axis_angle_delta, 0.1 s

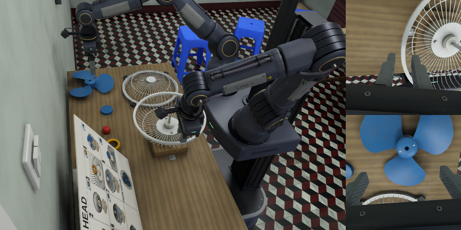R 618 -290 932, 0 0 -100, 1 -100 0, 110. L 375 229 997, 0 -18 -98, -3 -98 18, 24. Base. Camera 623 794 1678, -25 -67 -70, -96 27 9

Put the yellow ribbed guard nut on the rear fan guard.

right position: 0.0 0.0 0.0
left position: 0.2 -0.3 0.1; rotation: -0.01 0.11 0.99 0.5; gripper: 3.0
base: 0.0 0.0 0.0
